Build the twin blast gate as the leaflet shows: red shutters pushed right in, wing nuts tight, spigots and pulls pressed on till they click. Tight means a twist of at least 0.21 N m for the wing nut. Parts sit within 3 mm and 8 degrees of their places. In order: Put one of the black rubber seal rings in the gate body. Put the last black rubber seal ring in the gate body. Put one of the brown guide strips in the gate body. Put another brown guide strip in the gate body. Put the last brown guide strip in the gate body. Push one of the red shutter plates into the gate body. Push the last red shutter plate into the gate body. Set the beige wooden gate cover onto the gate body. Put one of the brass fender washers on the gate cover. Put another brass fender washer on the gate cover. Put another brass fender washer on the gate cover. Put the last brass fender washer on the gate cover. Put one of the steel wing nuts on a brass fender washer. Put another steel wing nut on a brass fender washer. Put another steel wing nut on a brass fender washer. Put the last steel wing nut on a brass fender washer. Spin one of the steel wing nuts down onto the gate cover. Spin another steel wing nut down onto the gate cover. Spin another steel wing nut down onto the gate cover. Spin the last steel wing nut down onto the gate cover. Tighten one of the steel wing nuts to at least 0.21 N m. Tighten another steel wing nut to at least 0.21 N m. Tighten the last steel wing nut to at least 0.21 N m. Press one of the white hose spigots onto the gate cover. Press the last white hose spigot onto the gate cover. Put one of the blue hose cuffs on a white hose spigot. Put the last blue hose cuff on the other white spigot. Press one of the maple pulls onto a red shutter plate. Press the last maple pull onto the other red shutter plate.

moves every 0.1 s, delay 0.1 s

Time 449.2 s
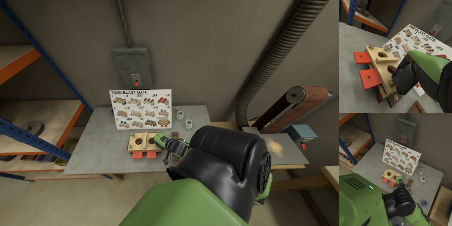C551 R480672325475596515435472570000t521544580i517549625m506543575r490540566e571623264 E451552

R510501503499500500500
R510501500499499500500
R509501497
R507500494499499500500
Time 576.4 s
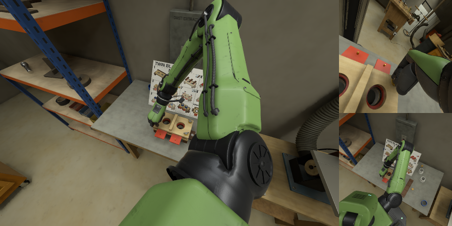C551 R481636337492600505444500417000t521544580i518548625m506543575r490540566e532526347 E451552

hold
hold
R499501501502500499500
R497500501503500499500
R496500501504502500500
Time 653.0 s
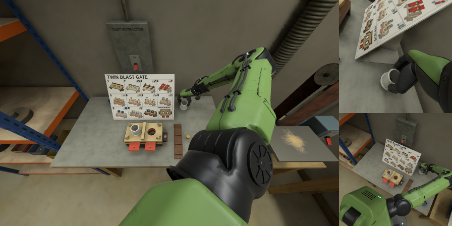C551 R524653393500600500415500552039t515517624i524572625m506571625r490541557e568552338 E451552

R500471499e498476501
R500471499r500501499e498476501
R500473498e499477501
R501475498e499477500
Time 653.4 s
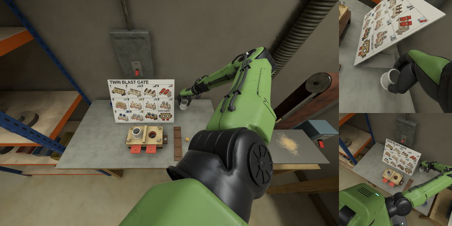C551 R524652394499600499414500552039t515517624i524572625m506571625r490542557e568550339 E451552

R501475498e499477500
R501475497e499477500
R500475498e500477500
R500474498e499477500
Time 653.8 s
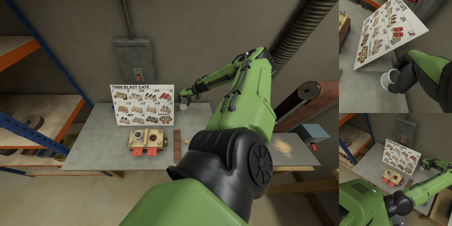C551 R524652394499600499414500552039t515517624i524572625m506571625r490543556e568551339 E451552

R501475498e500477500
R501477498e500478500
R501483498e501480500
R500490498e500488500
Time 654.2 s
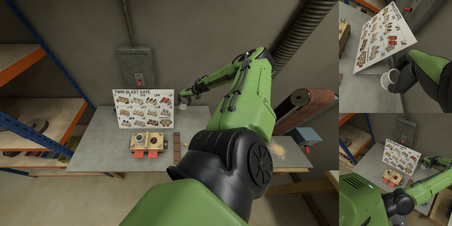C551 R524652394499600499414500552039t515517624i524572625m506571625r490543556e568550339 E451552

hold
hold
hold
hold
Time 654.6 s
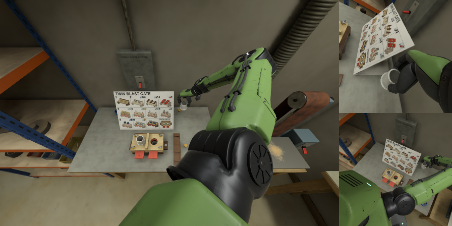C551 R524653393500600500415500552039t515517624i524572625m506571625r490543556e568552339 E451552

hold
R501502496
R502505493500499500500
R504509489
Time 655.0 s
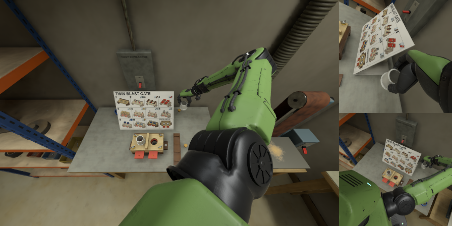C551 R524653393500600500415500552039t515517624i524572625m506571625r490543556e569552338 E451552

R505512486500499499500
R504514481499498499500
R502514478499497500500
R499512477500497500500
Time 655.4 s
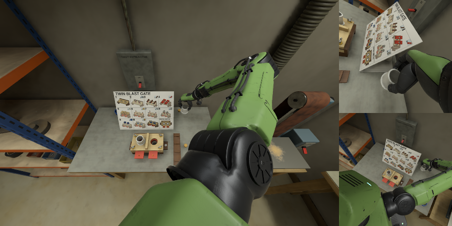C551 R526659387500600499414501550039t515517624i524572625m506571625r490543556e571555336 E451552

R495510478500496500500
R490507478499494500500
R486505478499494500500
R483501480500494500500
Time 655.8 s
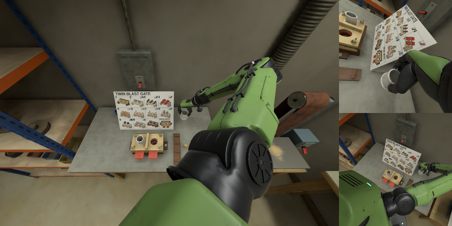C551 R524663377500600499410501545039t515517624i524572625m506571625r490543556e574557335 E451552

R481498482500494500500
R480496484500494501500
R479494485500494501500
R477491486500495501500
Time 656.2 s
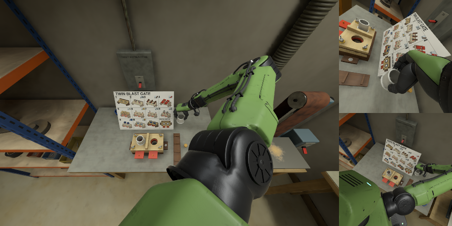C551 R517663369500600499407501537039t515517624i524572625m506571625r490543556e573556335 E451552

R477489487500495500500
R477489487500495500500
R478490487500495500500
R479489487500495501500
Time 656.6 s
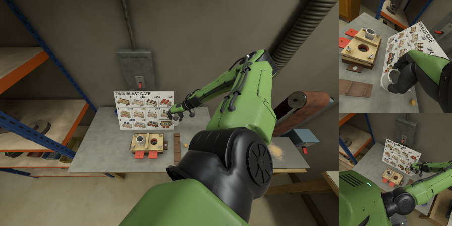C551 R507659364500600499404500529039t515517624i524572625m506571625r490543556e569553338 E451552

R479488487500495501500
R479487488500495500500
R480487488500495500500
R480487487500495500500
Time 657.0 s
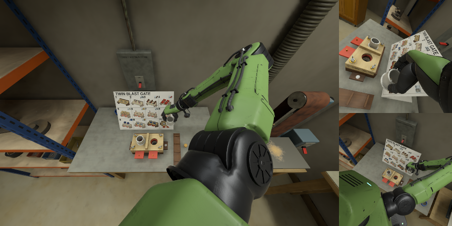C551 R498654358500600499402500522039t515517624i524572625m506571625r490543556e564548341 E451552

R481487487501496500500
R481486486500496500500
R482486485500496500500
R483486484500495501500
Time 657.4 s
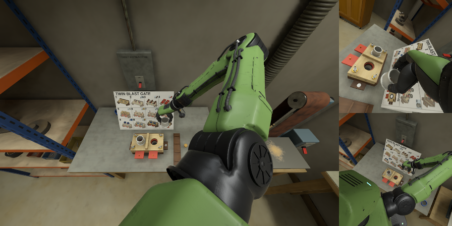C551 R490649353500600500401500516039t515517624i524572625m506571625r490543556e558543343 E451552

R484486484500496501500
R485486485500496500500
R485485485500496500500
R485484485500496500500
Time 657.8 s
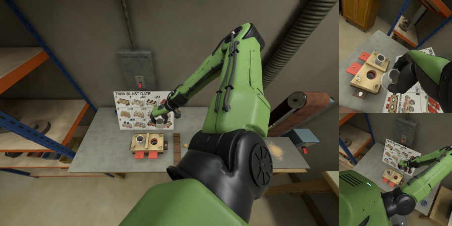C551 R483643346500600500400500509039t515517624i524572625m506571625r490543556e553537345 E451552

R485484484500496500500
R486484484500497500500
R487483484500497500500
R489483485500497500500
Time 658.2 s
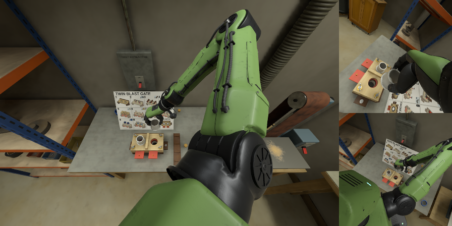C551 R477636339500600500400500504039t515517624i524572625m506571625r490543556e546531345 E451552

R491485486500497500500
R493488489500497500500
R495492492
hold
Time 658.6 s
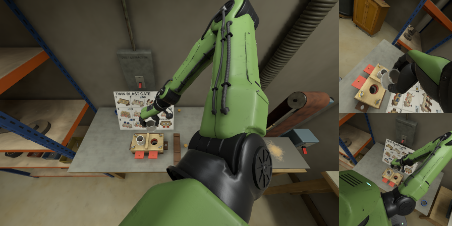C551 R473630334500600500400500500039t515517624i524572625m506571625r490543556e541524345 E451552

R499499499
hold
R500500499
hold
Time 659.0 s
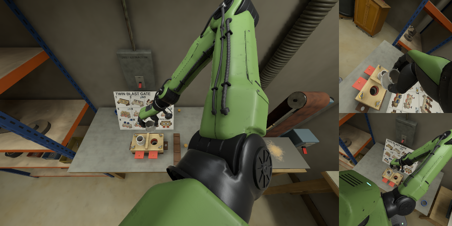C551 R472629333500600500400500499039t515517624i524572625m506571625r490543556e540523344 E451552

R500503499e501504500
R500509500e500510500
R499516500e500516500
R499521500e500521500
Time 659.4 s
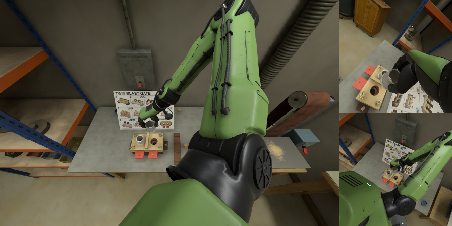C551 R472629333500600500400500499039t515517624i524572625m506571625r490543556e541524345 E451552

R499525500e500524500
R499528500e501525501
R499527500e501525501
R498526499e501523500
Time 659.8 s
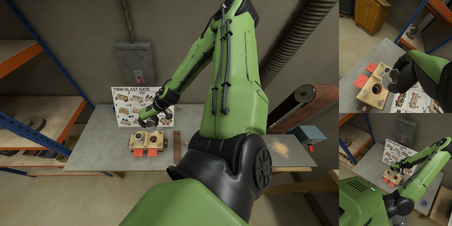C551 R472629333500600500400500499039t515517624i524572625m506571625r490543556e541525345 E451552

R497524499e500522500
R497525499e500522500
R497524500e500522500
R497524500e500522500
